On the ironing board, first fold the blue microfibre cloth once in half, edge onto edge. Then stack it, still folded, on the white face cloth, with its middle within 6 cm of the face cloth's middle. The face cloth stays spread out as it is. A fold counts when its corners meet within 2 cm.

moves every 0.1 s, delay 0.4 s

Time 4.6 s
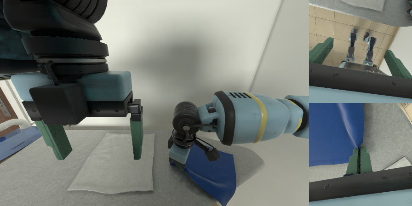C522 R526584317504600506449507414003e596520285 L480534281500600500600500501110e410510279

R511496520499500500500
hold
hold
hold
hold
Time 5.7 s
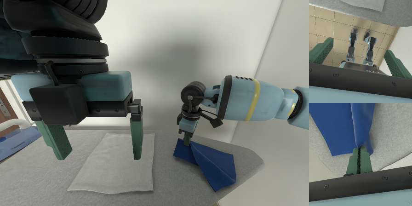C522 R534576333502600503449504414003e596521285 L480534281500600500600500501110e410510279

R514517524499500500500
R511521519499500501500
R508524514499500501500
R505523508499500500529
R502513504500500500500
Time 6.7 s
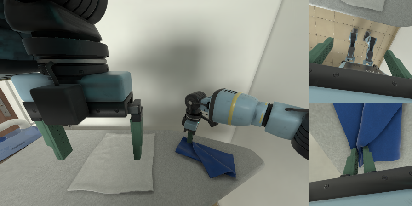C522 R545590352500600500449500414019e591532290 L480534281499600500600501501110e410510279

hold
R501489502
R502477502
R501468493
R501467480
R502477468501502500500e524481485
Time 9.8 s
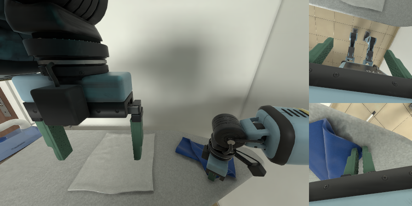C522 R554594313505600507444509418003e619527273 L480534282500600500600500501110e410510279

R503488503500505501500
R506478505499509501500
R512475509499511501500
R517477512499511501500
R522482515499511501500
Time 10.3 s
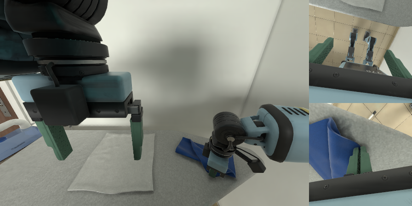C522 R555593314505600507443508419003e619527273 L480534282500600500600500501110e410510279

R523487517499510501500
R515493511499506501500
R505498504500502500500
hold
hold
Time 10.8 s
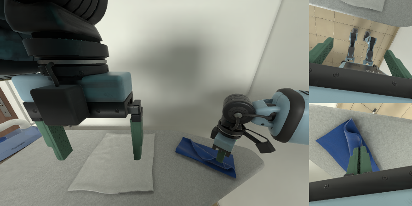C522 R563581321504600504427505432003e621524269 L480534282500600500600500501110e410510279

hold
hold
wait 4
R513499509499505501500
R525498519499510501500e502500498
R529503521499512501500
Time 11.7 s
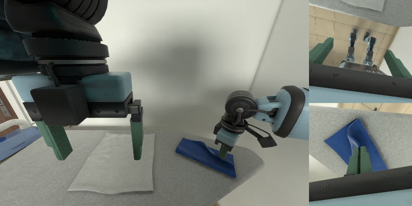C522 R566580323503600504425505434003e622524269 L480534282500600500600500501110e410510279

R527507520499511501500
R523512517499511501500
R519516514499511501500
R513520509500511501500
R508520505500510501529
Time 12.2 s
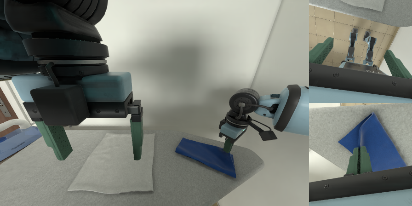C522 R577581331502600501415502447003e623526268 L480534281500600500600500501110e410510279

R504510503500506500500
R501500501500502500500
hold
hold
hold
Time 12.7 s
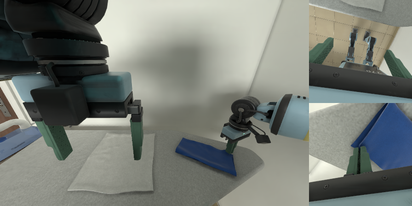C522 R584590336500600500407500463003e624530269 L480534282500600500600500501110e410510279

hold
hold
hold
R503489501
R503477502
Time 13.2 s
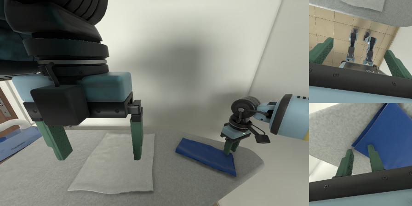C522 R584589336500600500407500463032e624530269 L480534282500600500600500501110e410510279

R492468503e492484502
R480467503499498500503
R476477505498485500500
R477491506497471500500
R478497506497465500500
R477496506496463500504
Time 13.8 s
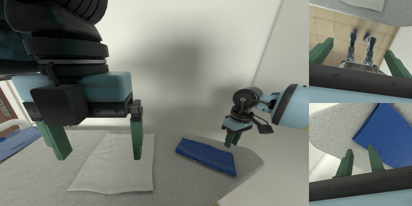C522 R580576337500600500407500462035e620524271 L480534281499600500600501501110e410510279

R477495506496464500500
R477496506496464501500e478499514
R477496506497464501500e477496513
R478496506497464500504
R478496506496464500500
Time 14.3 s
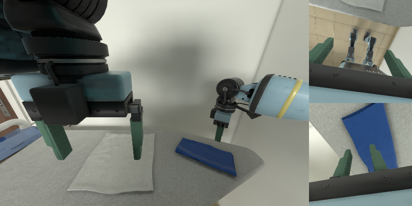C522 R567573340502600494448496415039e609524279 L480534281499600500600501501110e410510279

R477496506496464501500
R477496506497464501500
R478496506497464500504
R478496506496464500500
R477496506496463500500
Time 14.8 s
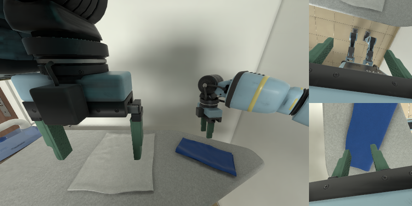C522 R555570343507599490514489402043e596523286 L480534281499600500600501501110e410510279

R477496506497463501500
R479496505497467500500
R487497503498480500500
R496499501499493500503
R501500500500499500500
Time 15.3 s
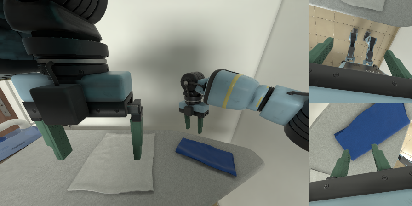C522 R542568346513599490574484435047e582524290 L480534281499600500600501501110e410510279

hold
R500500500
hold
hold
hold
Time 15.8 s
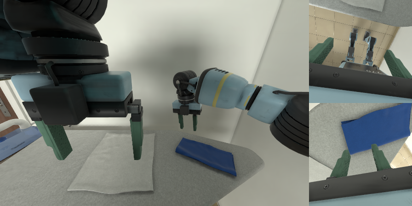C522 R539567347515598491585482450047e578524291 L480534281499600500600501501110e410510279

hold
R495516503500499500500
R490531506500498500500
R487538507500497500500
R488537507500497500500e489515504
R493536504
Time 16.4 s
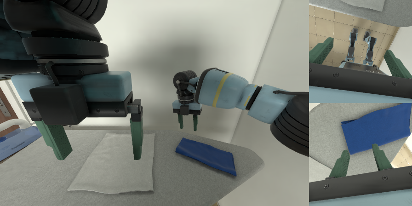C522 R538570347515598491585482450050e577525292 L480534281500600500600500501110e410510279

R498533501
R500525500
R501516500500500500483
R503507498
R506504496500500500475
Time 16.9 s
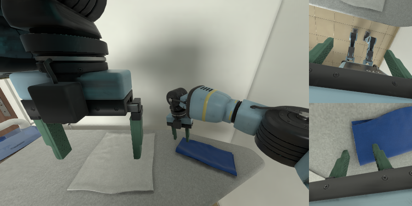C522 R533588350516598491587482453050e573532294 L480533281500600500600500501110e410510279

R508503496
R508503496500500500491
R507503497500500500492
R507503497499500500495
R506502497
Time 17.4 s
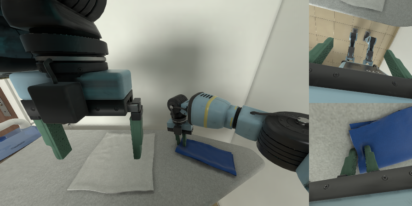C522 R535593349515599492587483453016e576536294 L480533281500600500600500501110e410510279

R504501498
R502500499
R502497500
R503484500
R503472500
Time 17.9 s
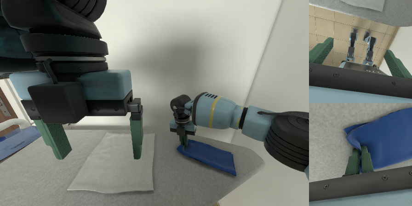C522 R537593348515599492587483453006e580535293 L480533281500600500600500501110e410510279

R501477500
hold
R500500500500500500490
hold
hold
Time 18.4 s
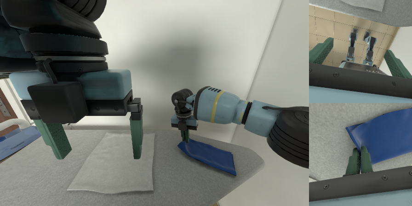C522 R538585348515599492587483453005e580531293 L480533281500600500600500501110e410509279

hold
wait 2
R492481500503497502500
R482463498506493505500
R472459496506492507500
R464467495506492507500
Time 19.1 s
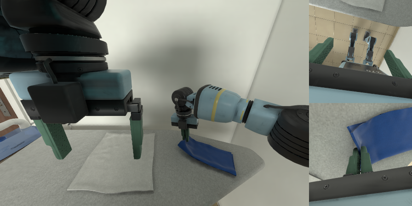C522 R538584347515599492587483453004e580531293 L480533281500600500600500501110e410509279

R458478495506492507500
R456488495506492507500
R456495495506492507500
R456498494506492508500e487497501
R457500495506492508500
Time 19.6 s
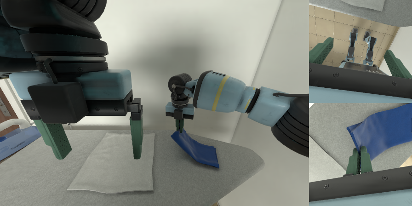C522 R524568346506600503593496464004e576523291 L480533281500600500600500501110e410509279

R456500495506492507500
R455501494506492507500
R456499494507492507500
R457500494506492508500
R456501495506492508500
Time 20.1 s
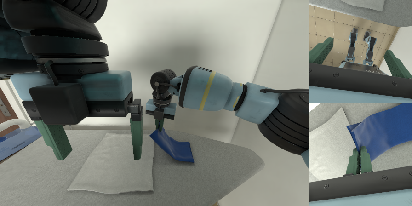C522 R500566342491599513597512478004e568523292 L480534281500600500600500501110e410510279

R456506495506492507500
R456512494507492507500
R457522494507492508500
R459530494506492507500
R462534495506492507500
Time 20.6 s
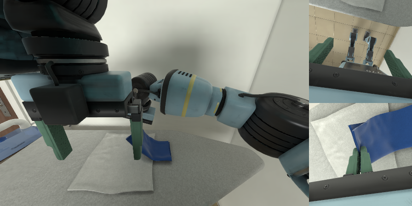C522 R478566339477595521597525493004e559525292 L480534281499600500600501501110e410510279

R465534496506492507500
R471530496504495505500
R477525497502498502530
R483510498
R488498499500500500500
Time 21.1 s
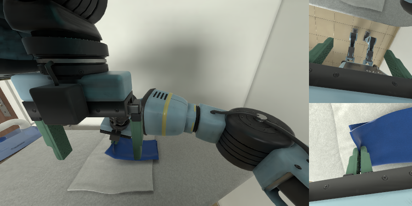C522 R453581335461588528592537512004e547537293 L480534281499600500600501501110e410510279

R494495500
hold
hold
hold
hold
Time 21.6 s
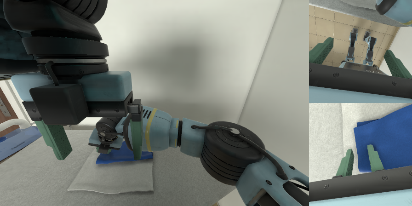C522 R443588334457586529590540516034e539541291 L480534281499600500600501501110e410510279

hold
R502489500
R505478500500500500516
R511472500e512482501
R519471500499500500528e518480502
R528471497497501497500
R535473492496501494516
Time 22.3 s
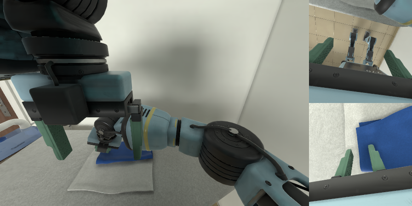C522 R443586334457586529590540516034e540540291 L480534281500600500600500501110e410510279

R537472489495501493500
R538475489494501493516
R538475489494501493500
R538475490495501492516
R538474489495501492500
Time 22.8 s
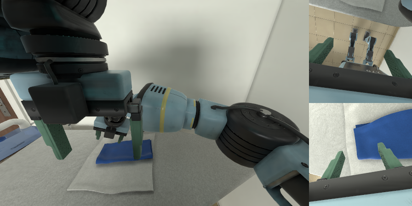C522 R456570333461588526592536514079e550528292 L480533281500600500600500501110e410510279

R535475490494501493500
R522485494496501495500
hold
hold
hold
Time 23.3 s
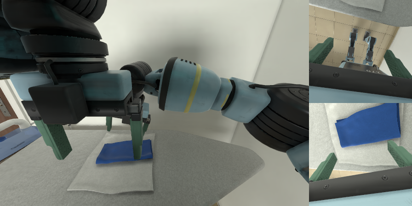C522 R478555326475595517597524509110e564518290 L480533281500600500600500501110e410510279

hold
hold
R500500500
hold
hold
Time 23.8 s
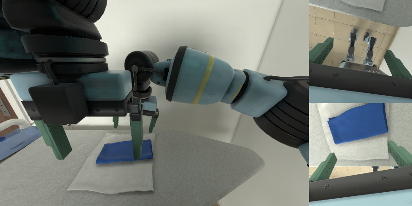C522 R482552325478596515598521508110e565517289 L480533281500600500600500501110e410510279

hold
hold
hold
hold
hold
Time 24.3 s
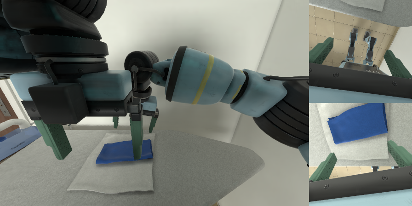C522 R482552325478596515598521508110e565517290 L480533281500600500600500501110e410510279

hold
hold
hold
hold
hold
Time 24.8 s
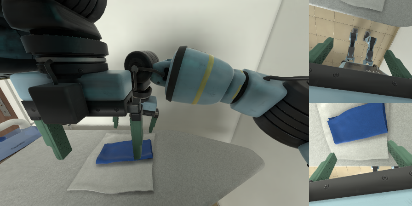C522 R482552325478596515598521508110e565517290 L480533281500600500600500501110e410510279

done
